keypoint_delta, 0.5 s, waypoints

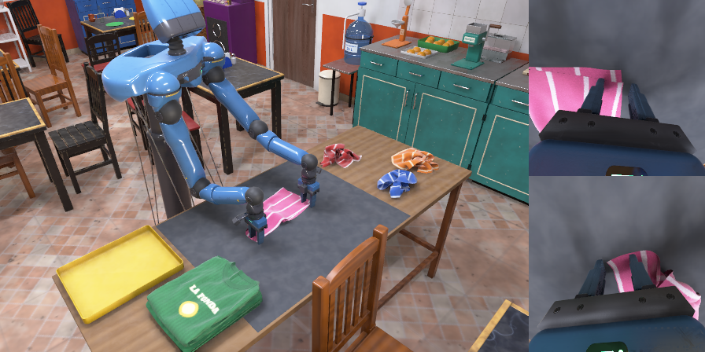R -73 1168 1266, -1 100 1, -64 -1 77, 44. L 168 1166 1502, 0 100 0, 68 0 -73, 44. Base. Camera 1981, -2 56 83, 100 3 0

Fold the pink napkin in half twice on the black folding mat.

R500504500497501504504501495 L501502499495501505504501495 B500500500
